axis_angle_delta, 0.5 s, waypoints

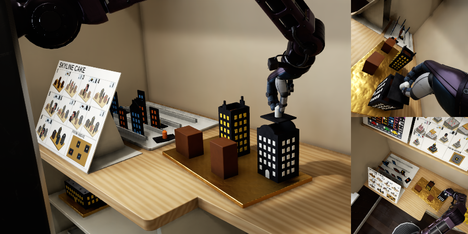R 182 -655 193, 2 -1 -100, 100 -3 2, 12, tips 13 26 104, 20 51 105, 6 50 106, -8 34 54, -18 33 49. Base. Camera -632 -165 486, 91 -26 -31, -30 -95 -8

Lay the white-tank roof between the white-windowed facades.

position: 0.1 0.1 -0.8; rotation: -0.94 0.26 -0.23 0.2; gripper: 0.8; thumb: 0.0 0.2 -0.1; index: 0.0 0.0 0.0; middle: 0.0 -0.2 -0.1; ring: 0.0 0.0 0.1; little: 0.0 0.0 0.1
base: 0.0 0.0 0.0
